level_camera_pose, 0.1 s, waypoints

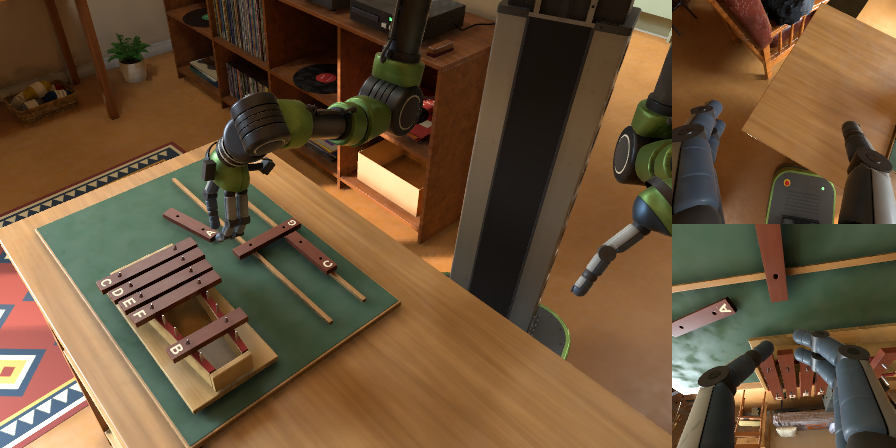R -203 646 755, -21 96 -17, 63 0 -78, 21, tips 0 -20 146, 12 18 146, -12 19 146. L 374 516 459, -25 81 -54, -91 0 41, 126, tips 0 75 145, 12 -74 147, -12 -74 147. Base. Camera 752, 0 65 76, 100 0 0
R449661439479596483563500422021t500500500i500500500m500500500 L593629365475581446409500541126t500500500i500500500m500500500 B500500500

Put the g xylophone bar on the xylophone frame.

R461671449498600501565502424021t500500499
